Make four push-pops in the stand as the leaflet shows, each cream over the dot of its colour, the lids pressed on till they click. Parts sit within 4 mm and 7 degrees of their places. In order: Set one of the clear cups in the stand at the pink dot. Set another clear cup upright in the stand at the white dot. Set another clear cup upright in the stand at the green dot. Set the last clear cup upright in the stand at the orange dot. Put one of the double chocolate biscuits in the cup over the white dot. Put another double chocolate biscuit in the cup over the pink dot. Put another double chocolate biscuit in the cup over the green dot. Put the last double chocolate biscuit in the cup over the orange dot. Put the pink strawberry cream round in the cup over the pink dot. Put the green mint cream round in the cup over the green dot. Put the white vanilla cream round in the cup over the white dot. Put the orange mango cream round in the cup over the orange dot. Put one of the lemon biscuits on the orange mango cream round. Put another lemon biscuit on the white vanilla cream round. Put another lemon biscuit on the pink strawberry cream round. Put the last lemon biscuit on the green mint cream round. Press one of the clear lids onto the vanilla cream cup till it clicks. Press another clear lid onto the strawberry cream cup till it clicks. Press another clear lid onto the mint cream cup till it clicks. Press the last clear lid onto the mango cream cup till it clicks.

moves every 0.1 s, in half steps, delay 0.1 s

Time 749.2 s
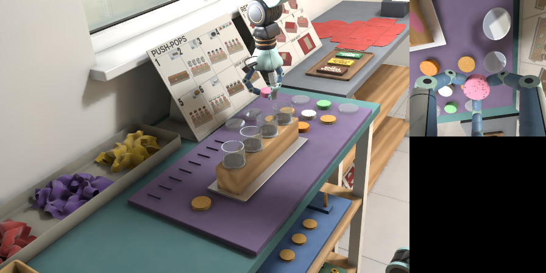C530 R534642553500600501478499597039t500470635i523512632m476512632e579518506

R509452419t500506498i489496496m511496496
R511456415
R513462414
R513466414
R513474420
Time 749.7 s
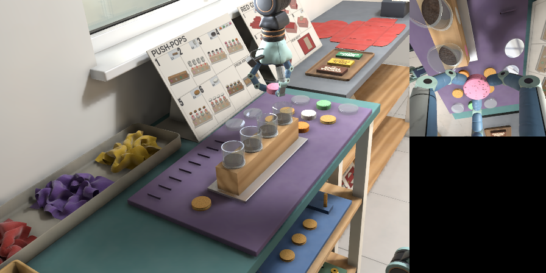C530 R537631529500600501478499597039t500471635i524512633m476512632e586505491

R510492436
R506508453
R502510475
R501504492
hold
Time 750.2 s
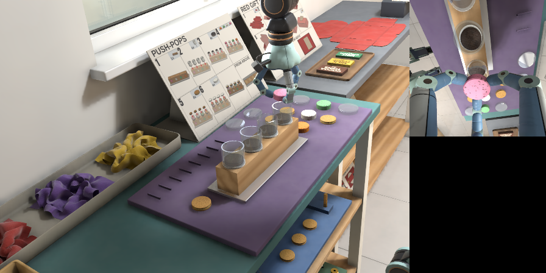C530 R539630516500600501478499597039t500471635i524512633m476512633e588502486

Rt500506497
hold
hold
hold
hold
